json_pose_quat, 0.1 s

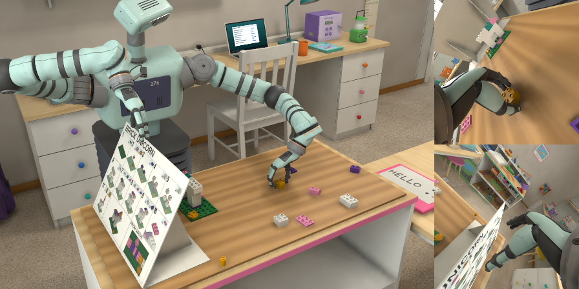R 515 -152 331, 3 0 -100, 100 0 3, 81, tips 13 -10 103, 18 89 104, 3 89 105. L 520 304 26, 3 -3 -100, 1 100 -3, 41, tips 13 -12 105, 20 -66 106, 5 -67 106. Base. Camera 1528 -441 797, -80 41 -45, 47 88 -4
{"right": {"position": [0.515, -0.152, 0.331], "rotation": [0.009, 0.708, 0.706, 0.011], "gripper": 0.081, "thumb": [0.013, -0.010, 0.103], "index": [0.018, 0.089, 0.104], "middle": [0.003, 0.089, 0.105]}, "left": {"position": [0.520, 0.304, 0.026], "rotation": [0.015, 0.004, 1.000, -0.013], "gripper": 0.041, "thumb": [0.013, -0.012, 0.105], "index": [0.020, -0.066, 0.106], "middle": [0.005, -0.067, 0.106]}, "base": [0.000, 0.000, 0.000]}

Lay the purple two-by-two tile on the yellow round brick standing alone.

{"left": {"gripper": 0.044, "thumb": [0.013, -0.011, 0.105], "index": [0.020, -0.067, 0.106]}}
